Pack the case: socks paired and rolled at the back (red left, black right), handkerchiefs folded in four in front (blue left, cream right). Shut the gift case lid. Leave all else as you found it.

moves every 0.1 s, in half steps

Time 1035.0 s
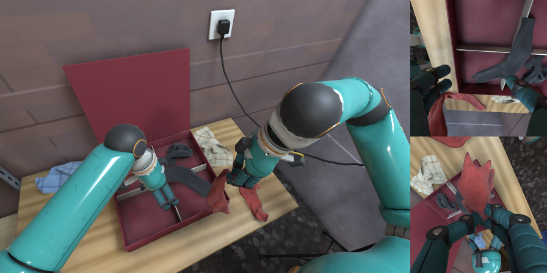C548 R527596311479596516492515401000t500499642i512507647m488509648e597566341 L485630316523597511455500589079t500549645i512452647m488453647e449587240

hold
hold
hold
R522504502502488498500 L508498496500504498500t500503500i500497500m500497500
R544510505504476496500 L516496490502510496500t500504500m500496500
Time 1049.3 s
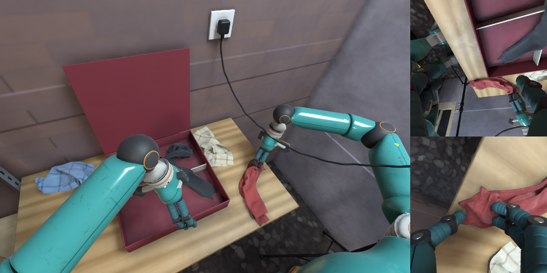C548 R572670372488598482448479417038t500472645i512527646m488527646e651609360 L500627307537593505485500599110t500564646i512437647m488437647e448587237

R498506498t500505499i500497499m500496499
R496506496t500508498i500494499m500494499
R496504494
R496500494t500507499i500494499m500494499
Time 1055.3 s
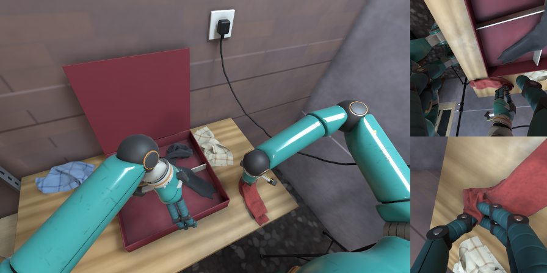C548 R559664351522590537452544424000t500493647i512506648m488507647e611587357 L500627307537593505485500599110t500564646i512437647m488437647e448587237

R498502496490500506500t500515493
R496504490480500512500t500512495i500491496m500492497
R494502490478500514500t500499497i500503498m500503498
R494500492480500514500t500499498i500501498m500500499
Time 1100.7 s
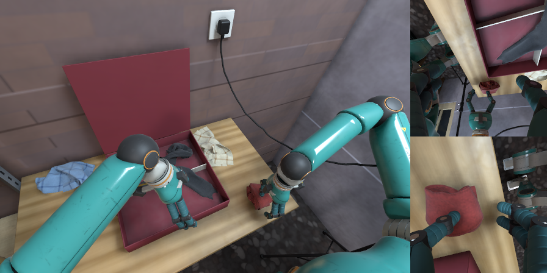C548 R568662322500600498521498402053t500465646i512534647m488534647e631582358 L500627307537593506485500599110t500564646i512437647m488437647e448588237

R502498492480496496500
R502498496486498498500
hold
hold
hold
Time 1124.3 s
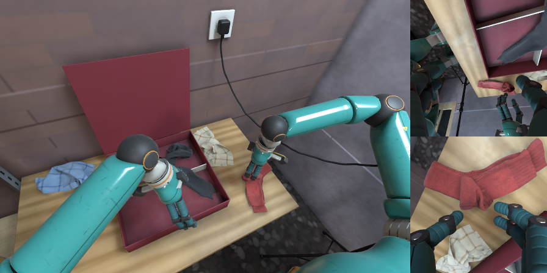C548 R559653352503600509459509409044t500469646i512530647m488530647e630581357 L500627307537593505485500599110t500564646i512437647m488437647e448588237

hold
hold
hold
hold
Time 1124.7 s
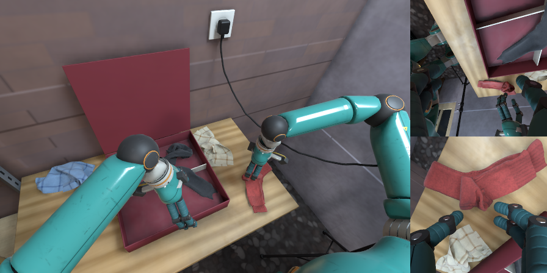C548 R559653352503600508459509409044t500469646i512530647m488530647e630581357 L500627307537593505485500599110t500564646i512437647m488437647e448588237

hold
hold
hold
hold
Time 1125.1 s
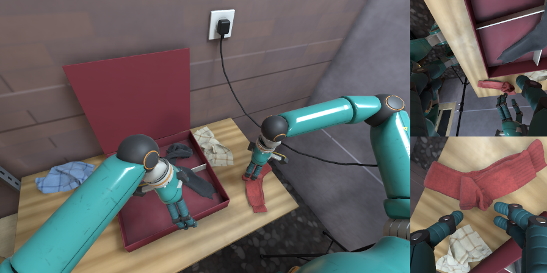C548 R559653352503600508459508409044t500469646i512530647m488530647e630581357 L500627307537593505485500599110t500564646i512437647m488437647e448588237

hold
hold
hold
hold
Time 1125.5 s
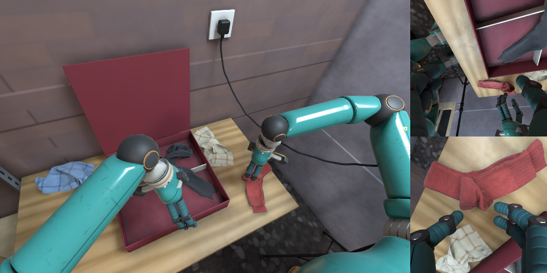C548 R559653352503600508459508409044t500469646i512530647m488530647e630581357 L500627307537593505485500599110t500564646i512437647m488437647e448588237

hold
hold
hold
R500506498504488500500t500502500i500498500m500498500
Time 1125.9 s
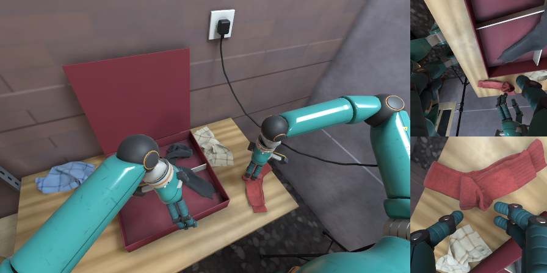C548 R559653352502600509460509409044t500469646i512530647m488530647e630581357 L500627307537593505485500599110t500564646i512437647m488437647e448588237

R500512494506474498500t500504499e496496500
R500516490508470498500t500503500i500497500m500497500
R500514490510470500500t500503499m500497499
R500514490508470498500t500502500i500497500m500497500
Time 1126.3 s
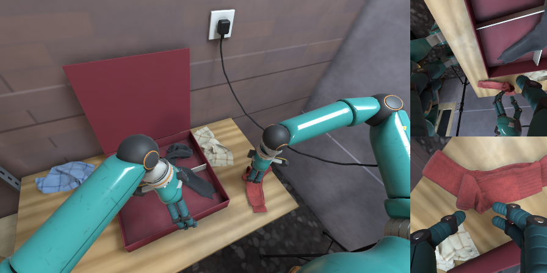C548 R559656350501599515482515403037t500473645i512527647m488527646e629580357 L500627307537593505485500599110t500564646i512437647m488437647e448587237

R500512492508470498500t500502500m500498500
R500514490508470498500t500506499i500496499m500496499
R500514490508470500500t500504500i500495500m500495500
R500514490508470500500t500502500i500498500m500498500
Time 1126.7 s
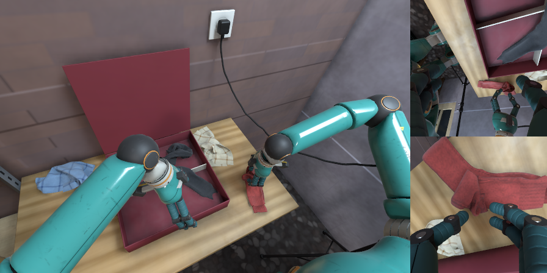C548 R559659349497598521504521402028t500477645i512523646m488522646e629582358 L500627307537593505485500599110t500564646i512437647m488437647e448587237

R502516494508472498500t500501501i500498501m500499501e500498500
R502522496508482500500t500502500i500499500m500499500
R500528498506494500500t500506499i500495499m500495499
R500532500504500500500t500502500i500498500m500498500
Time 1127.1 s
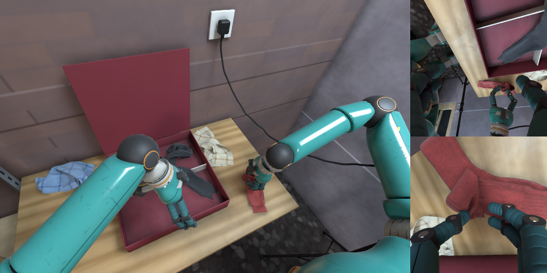C548 R559665348495597526515526405022t500481645i512520646m488520646e628583358 L500627307537593505485500599110t500564646i512437647m488437647e448587237

R500532502504500500500t500502500i500497500m500497500
R500522504t500502501i500496501m500497501
R500510508t500502500i500498500m500499500
R498504510t500507498i500495498m500495498
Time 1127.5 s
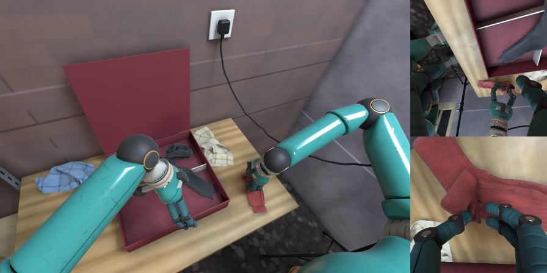C548 R559669349495596527515528405018t500483645i512517647m488518646e627585359 L500627307537593505485500599110t500564646i512437647m488437647e448587237

R498504510t500511496i500492497m500491497
R498502508
R500502506i500495499
R500500504t500504499i500496499m500497499
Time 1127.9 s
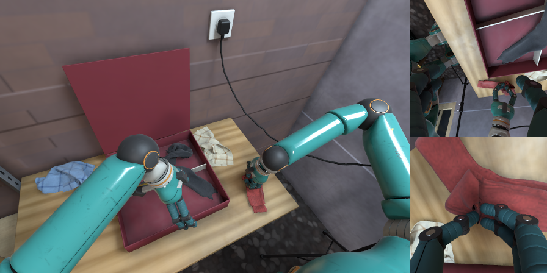C548 R559669351495596527515527405000t500492642i512510644m488510644e627586359 L500627307537593505485500599110t500564646i512437647m488437647e448587237

Rm500497500
R500500500i500497500
R500498500500502500500t500502500i500497500m500498500
R500484504494506500500t500503500m500498500
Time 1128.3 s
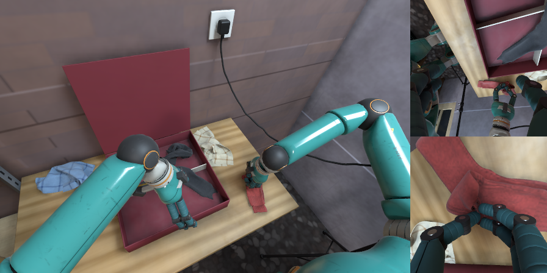C548 R559669351495596527515527405000t500494642i512508644m488508644e627586359 L500627307537593505485500599110t500564646i512437647m488437647e448587237

R498470506488510500500i500497499m500497499
R498462506486510500500t500503499i500497499
R498464506488510500500t500504499i500496499m500496499
R498476504492506500500
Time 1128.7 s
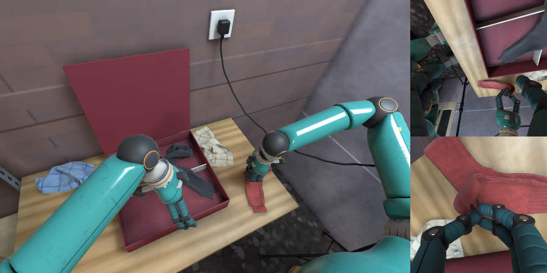C548 R558661352497598518507518402000t500495642i512507645m488507644e630584358 L500627307537593505485500599110t500564646i512437647m488437647e448587237

hold
Ri500495499m500496499
Rt500504498
Rt500505498
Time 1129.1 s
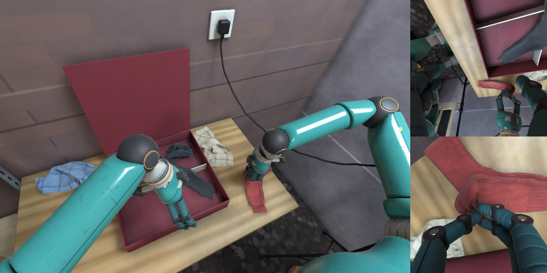C548 R558661352497598517507517402000t500495643i512506645m488507645e630583358 L500627307537593505485500599110t500564646i512437647m488437647e448587237

Ri500495498m500495498
R502502500
Rt500505498
hold
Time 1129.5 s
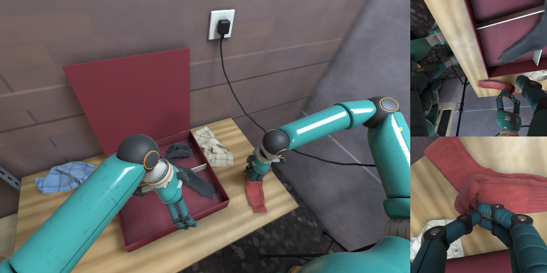C548 R558661352497598517507517402000t500495643i512506645m488507645e630584358 L500627307537593505485500599110t500564646i512437647m488437647e448587237

R500500502
hold
hold
hold
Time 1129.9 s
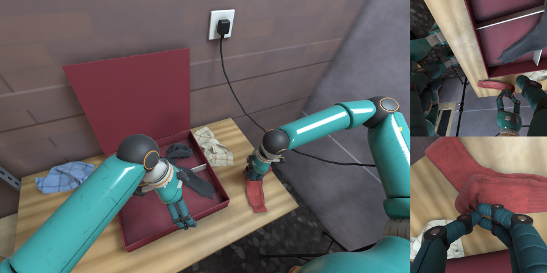C548 R558661352497598517507517402000t500496643i512506645m488507645e630584358 L500627307537593505485500599110t500564646i512437647m488437647e448587237

hold
Rt500505498
hold
hold
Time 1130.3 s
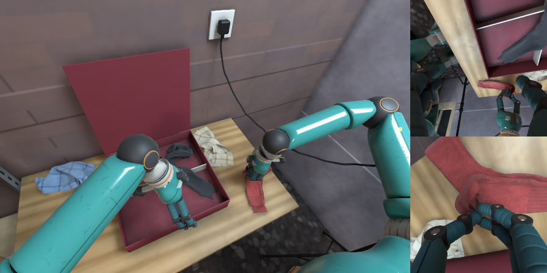C548 R558661352497598517507517402000t500496643i512506645m488507645e630584358 L500627307537593505485500599110t500564646i512437647m488437647e448587237

hold
hold
hold
hold
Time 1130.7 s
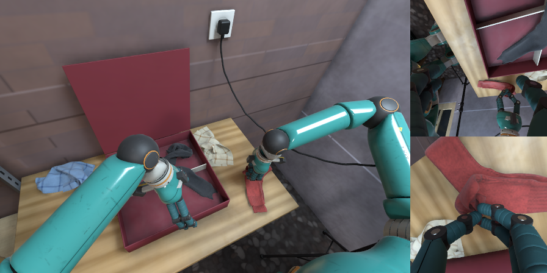C548 R558661352497598517507517402000t500496643i512506645m488507645e630584358 L500627307537593505485500599110t500564646i512437647m488437647e448587237

hold
hold
Rm500494498
hold
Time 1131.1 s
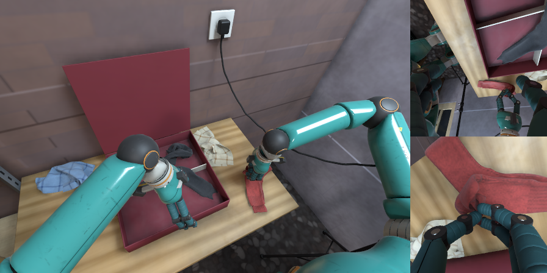C548 R558661352497598517507517402000t500496643i512506645m488507645e630584358 L500627307537593505485500599110t500564646i512437647m488437647e448587237

hold
Rt500506498i500494498
hold
hold
Rt500506497
Ri500494497m500493497
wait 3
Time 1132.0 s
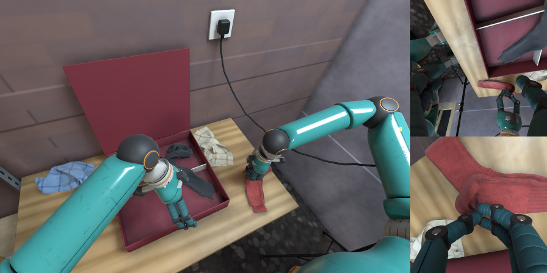C548 R558661352497598517507517402000t500496643i512506646m488507646e630584358 L500627307537593505485500599110t500564646i512437647m488437647e448587237

hold
hold
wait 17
R506492504494510500500
R510484508488518500500
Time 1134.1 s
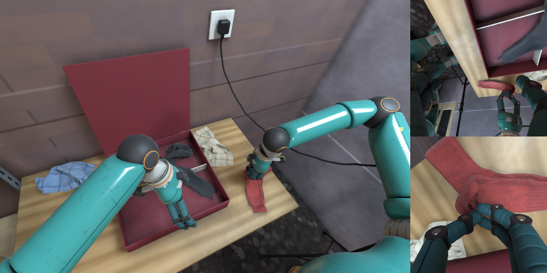C548 R559660353498599514502514401000t500496643i512506645m488507646e631584358 L500627307537593505485500599110t500564646i512437647m488437647e448587237

R512480512484520500500e520492496
R514482514484518500500
R514482514484520502500
R514482514484520502500
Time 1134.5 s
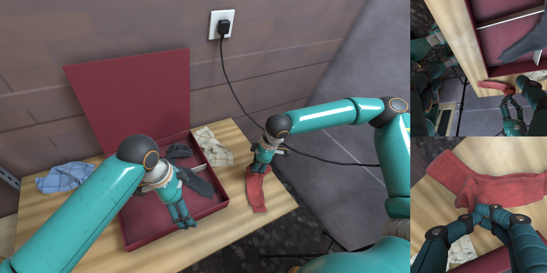C548 R562656355499600502487502401000t500497643i512503644m488507646e636583358 L500627307537593505485500599110t500564646i512437647m488437647e448588237

R516488516486522502500
R518494520486524504500
R522498520484526504500
R522496520484526504500
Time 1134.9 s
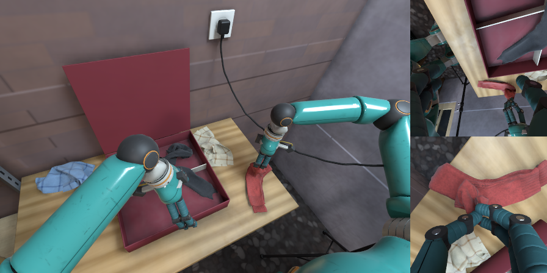C548 R566654359496600491469490405000t500497643i512503644m488507646e641585358 L500627307537593505485500599110t500564646i512437647m488437647e448588237

R520496520486526504500
R520498520486526506500
R524506521486528508500e536508495
R525516523484528510500e538510495
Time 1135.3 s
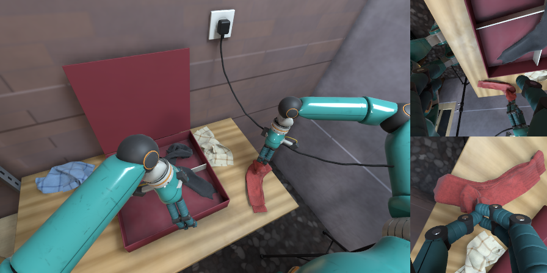C548 R571655363488598482451478415000t500497643i512503644m488507646e649587357 L500627307537593505485500599110t500564646i512437647m488437647e448587237

R523520523484528510500
R522520520486528510500
R514514512492518506500
hold
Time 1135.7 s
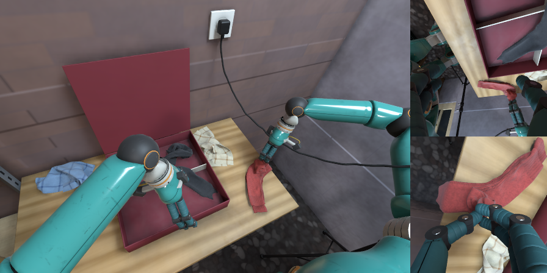C548 R574658367479595476440469426000t500497643i512503644m488507646e656590356 L500627307537593505485500599110t500564646i512437647m488437647e448587237

R500498500
hold
hold
hold
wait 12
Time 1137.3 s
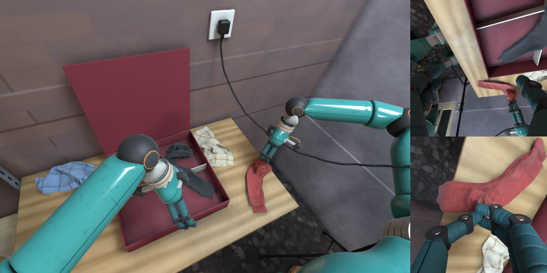C548 R574658367480595476440469426000t500497643i512503644m488507646e656590356 L500627307537593505485500599110t500564646i512437647m488437647e448587237

L516506504498488500500t500494500i500504500m500504500
L532512507496474500500t500490500i500508500m500508500
L540514507496468500500t500489500i500511500m500511500
L540514509496466500500t500501500i500501500m500499500
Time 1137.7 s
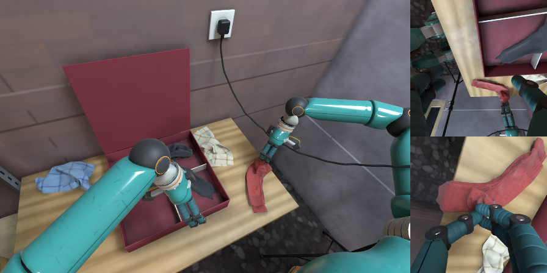C548 R574658367480595476440469426000t500497643i512503644m488507646e656590356 L506629308536593509470502595094t500555646i512444647m488445647e449587239

L540514509496466498500t500497501i500502501m500502501
L542514509496468498500t500499500i500506500m500506500
L540514507496468498500t500491499i500510499m500510499
L540514507496468500500t500490499i500510499m500509499
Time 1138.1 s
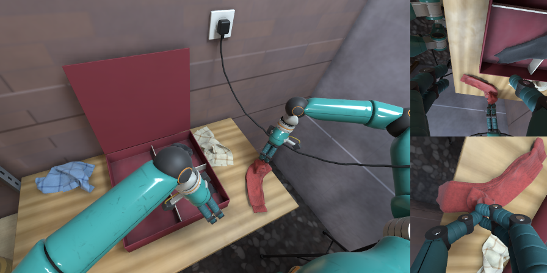C548 R574658367480595476440469426000t500497643i512503644m488507646e656590356 L515633310534593515447506585085t500553646i512450647m488450647e449586243

L540516507496468500500t500491500i500511500m500511500
L540516507496468498500t500494500i500512500m500512500e509490526
L538512507496468498500t500495500i500512500m500512500e511486528
L538512507496468498500t500494500i500512500m500512500e513488532
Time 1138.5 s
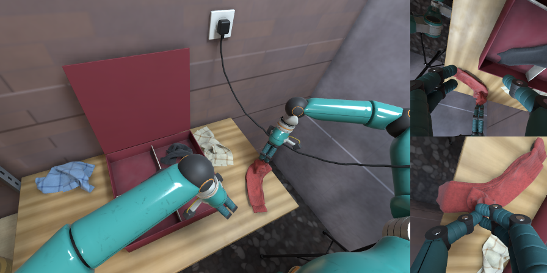C548 R574658367480595476440469426000t500497643i512503644m488507646e656590356 L523636312530593520428508569063t500543645i512463647m488463647e451584249

L538512507496468498500t500491500i500512500m500512500
L538512509496466500500t500488500i500512500m500512500
L538512509496466500500t500488500i500512500m500512500
L540514509496468498500t500488500i500512500m500512500
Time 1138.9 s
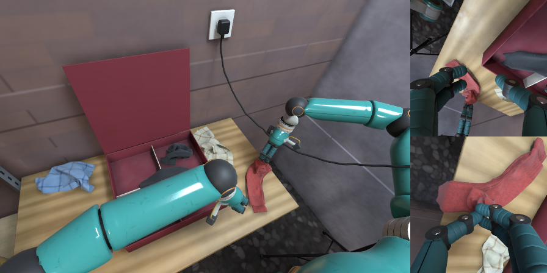C548 R574658367480595476440469426000t500497643i512503644m488507646e656590356 L531639314525594524413511549037t500531646i512477647m488477647e455582258

L540518511496468498500t500488500i500510500m500511500
L540522517496468498500t500488500i500505500m500506500
L540524521496468498500t500491500
L542524521498468498500t500497499i500505499m500505499e537490553
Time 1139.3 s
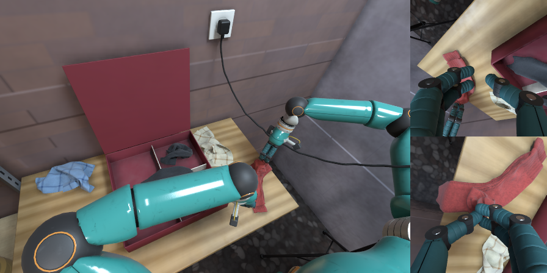C548 R574658367480595476440469426000t500497643i512503644m488507646e656590356 L540643317520594526404513526014t500517646i512486647m488486647e461581270

L540524519498468498500t500497500i500504500m500503500
L538524519498468498500t500498499i500502499m500502499
L540526519498468498500t500493498i500503498m500503498
L542526519498468498500t500496500i500505500m500505500
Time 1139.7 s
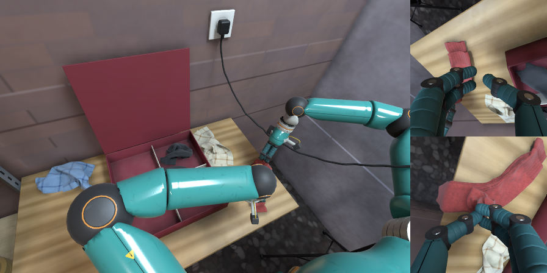C548 R574658367480595476440469426000t500497643i512503644m488507646e656590356 L549649322515595529401515503007t500513645i512490646m488490646e471580281

L542524519498468498500i500503501m500503501
L542524519496470498500t500498501i500502501m500502501
L542526521496468498500t500497500i500504500m500504500
L540526521498470498500t500496500e553504539
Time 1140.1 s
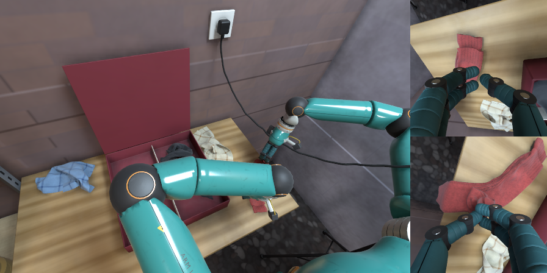C548 R574658367480595476440469426000t500497643i512503644m488507646e656590356 L558654326509595529404515478000t500510645i512493646m488493647e482582292

L530534519500482498500t500496500e539510531
L520542514t500500501i500501500m500501500
L514546514t500496498i500504498m500504498
L512546512t500491496i500508497m500508497
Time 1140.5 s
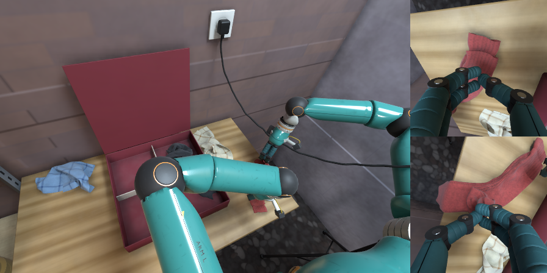C548 R574658367480595476440469426000t500497643i512503644m488507646e656590356 L563663330507595529406516471000t500507645i512496646m488496646e489586298

L508538510t500488494i500510496m500510496
L504532504
L500520502m500508496
Lm500508496
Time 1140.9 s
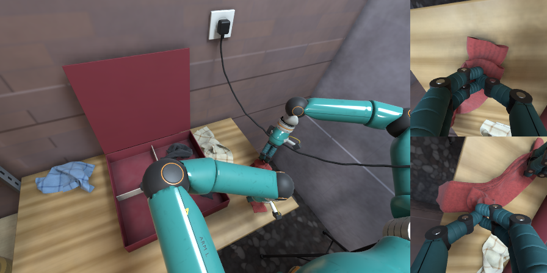C548 R574658367480595476440469426000t500497643i512503644m488507646e656590356 L564670331507595530406516471000t500505644i512499646m488499646e490591300

hold
L500500500
R502502502
R506504508 L500502500
R510506514 L500504500
